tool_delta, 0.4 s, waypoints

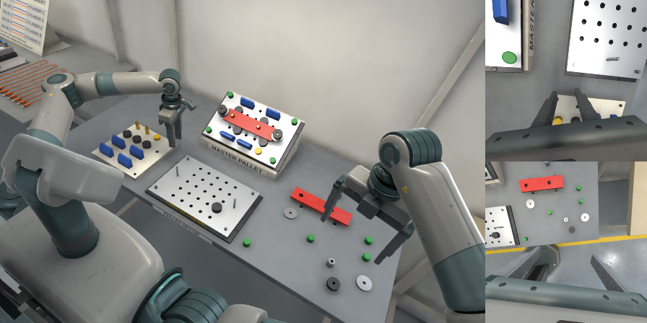R 296 554 343, 0 100 0, 70 0 -72, 128. L -194 788 881, 0 100 -1, -29 -1 -96, 45. Base. Camera 867, 7 71 71, 100 -9 0

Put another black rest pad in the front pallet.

R500499500 L378514513500500500500 B500500500
